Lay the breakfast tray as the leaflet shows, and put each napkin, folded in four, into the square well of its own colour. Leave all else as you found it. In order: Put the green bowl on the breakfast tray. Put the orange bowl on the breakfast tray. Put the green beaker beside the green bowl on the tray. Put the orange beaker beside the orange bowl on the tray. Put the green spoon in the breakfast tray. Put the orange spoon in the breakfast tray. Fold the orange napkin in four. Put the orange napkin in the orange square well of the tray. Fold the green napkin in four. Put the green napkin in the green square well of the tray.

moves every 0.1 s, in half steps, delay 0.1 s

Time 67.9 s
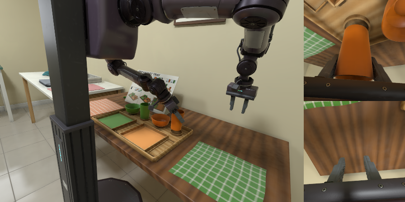C519 R607561413517597519426499567040e556470340 L545583426563577510485500599064e446525483

hold
hold
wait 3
L496498501
hold
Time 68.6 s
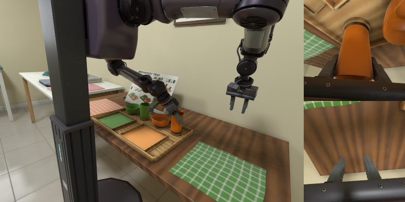C519 R607561413517597519426499567040e556470340 L545584426563577509485500599064e446525483

L498498501
hold
hold
L496500499
L496502499e506494501
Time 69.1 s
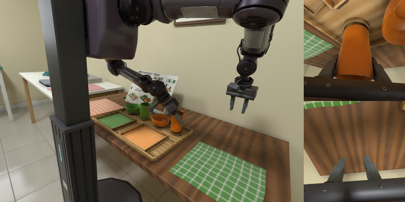C519 R607561413517597519426499567040e556470340 L545584426563577509485500599064e446525484

L498504500
L498506500
L496510499
L496512499
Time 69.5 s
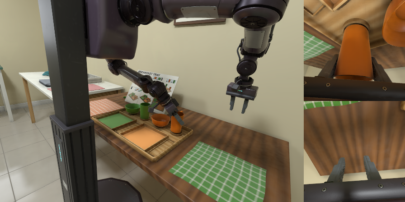C519 R607561413517597519426499567040e556470340 L545585426563577510485500599064e446525484

L496512499
L496510499
L494512501
L494514501
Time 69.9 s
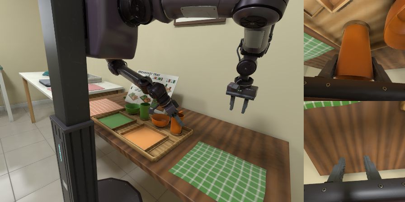C519 R607560413517597519426499567040e556470340 L545586426564576509485500599064e447525483

hold
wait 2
L494506501
L494504501
L494500501
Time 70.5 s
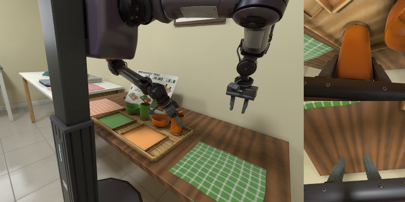C519 R607561413517597519426499567040e556470340 L545587426564576509485500599064e447525483

L494494501500500498500
L494490499501500496500
L497486497501500494500
L499490498501500494500
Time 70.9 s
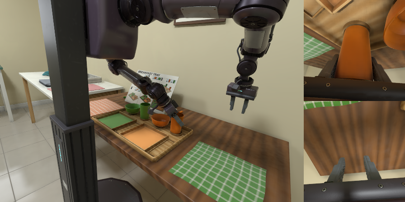C519 R607561413517597519426499567040e556470340 L544586426566575510486500599064e447524484

L500492498501500494500
hold
hold
hold
L496500501
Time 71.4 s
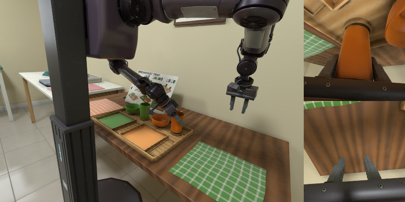C519 R607561413517597519426499567040e556470340 L545585426567573510485500599064e448523485

L498502501
L498504501
L496506499
L496508499
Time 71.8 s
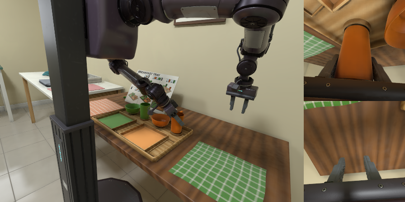C519 R607561413517597519426499567040e556470340 L545586426567573510485500599064e448523485

L498508500
R496498499 L498506500
L496506499
L496506499
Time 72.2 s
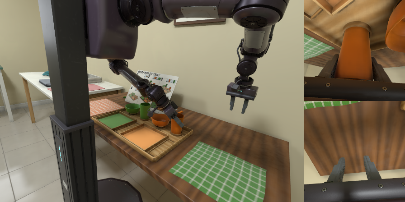C519 R607561413517597519426499567040e556470340 L545588426567573510485500599064e448524484

hold
L496500501
hold
hold
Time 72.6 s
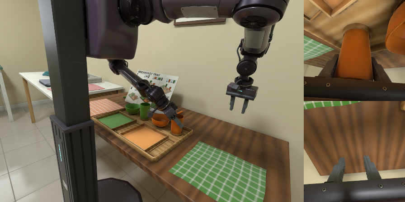C519 R607561413517597519426499567040e556470340 L545589426567573510486500599064e448524484

hold
L496498499500500500518
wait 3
L498498500
hold
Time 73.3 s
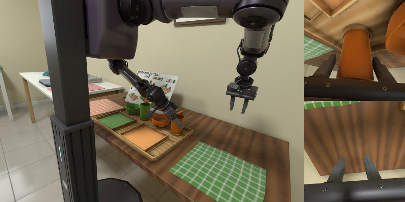C519 R607561413517597519426499567040e556470340 L544589426567573510486500599082e448524484

hold
hold
L498484500
L496470499
L496454501
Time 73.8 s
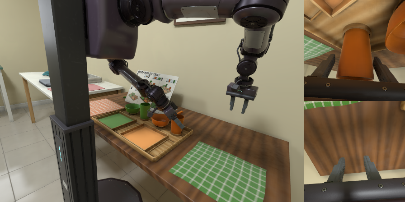C519 R607561413517597519426499567040e556470340 L545586426567573510486500599082e447523485

L496438499
L496422501
L493416511500498500500
L484428533500494502500
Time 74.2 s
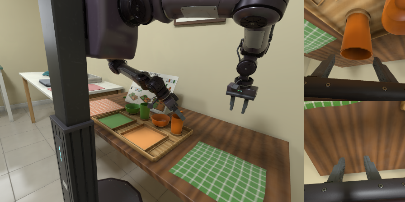C519 R607561413517597519426499567040e556470340 L544572426567573510486500599082e445523488

L474446555499490504500
L465468574499488506500
L460484581498486508500
L457490582498484508500
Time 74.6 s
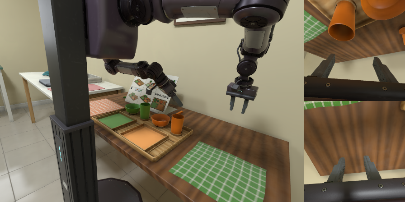C519 R607561413517597519426499567040e556470340 L540562437564575513479500598082e437525491

L460492581499484506500
L458492580499486506500
L454490579498486508500
L451492574498486508500
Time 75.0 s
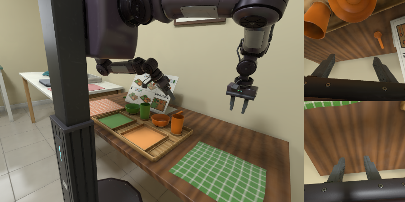C519 R607561413517597519426499567040e556470340 L530560458557580520467500594082e419530492

R496498501 L449496572499488506500
R492500506 L447496572499488506500
R488500516500498502500 L444496571497490505500
R482502524 L438500567497490503500
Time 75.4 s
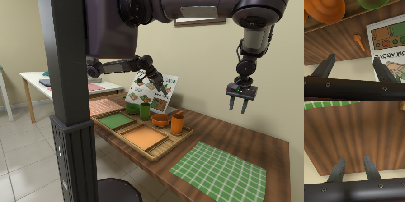C519 R606561414516597519426499567040e557472341 L519559474551583523459500591082e404534485

R478504532500500502500 L434502566499490504500
R474506539501500504500 L435500564499490504500
R471508542501500504500 L433502562497492505500
R471508544501500504500 L433504562497492505500
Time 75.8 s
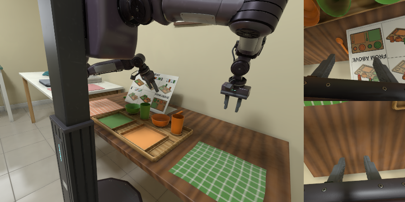C519 R602562422513597520426497567040e558478345 L505559489547585524453501588082e391535471

R470508546501498506503 L433502562499490506500
R472508547501498506500 L435500562499490504500e513506415
R472510549 L435500562497492503500e537506406
R470510548499500504500 L434500560499492506500e559502410
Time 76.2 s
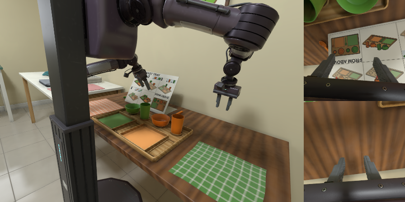C519 R597564430509598520425494566040e560484351 L493560501543587525448501585082e390536455

R471510542501498506496e507522537 L439500555499492506500e568500426
R481506526 L463500534e541498459
R494500509500500500500 Le503496488
R496498499500500500506 L498496501500498500500
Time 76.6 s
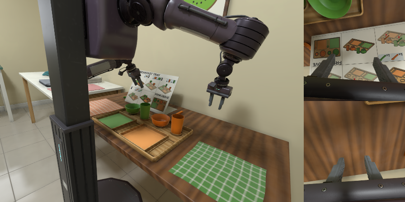C519 R592567440506598520425491566042e561489357 L481561513539588526444500583082e401536436

Le483498504
hold
hold
Le487502509
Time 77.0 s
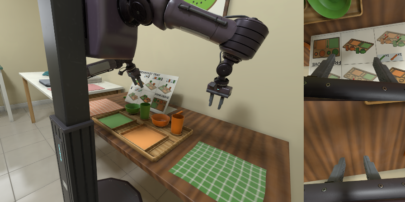C519 R592567439506598520425491566039e561488357 L481560513539589526444501583082e399535436

hold
hold
Le495502513
hold
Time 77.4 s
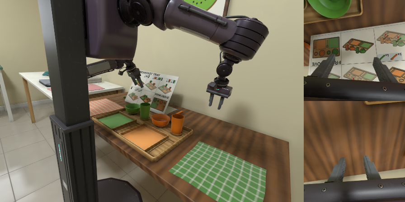C519 R592567439506598520425491565039e561489357 L481560513539589526444500583082e398535437

R495498503500500500503 L493500504500500500503e505504512
R485504519500500502500 L469502527500496502500e531502493
R477506534 L448506545497494503500e552500480
R481504526500500502500 L459506533e539502493
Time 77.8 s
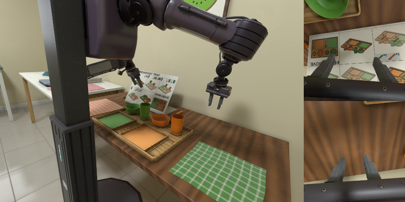C519 R591567441505598520425490566039e561489359 L479560515538589526443500582082e401535436

R491500510500500502496 L483502512498498501503
L496498501500498502496
Le492506523
R490500508502500500506 L481502512498500501493e515506514
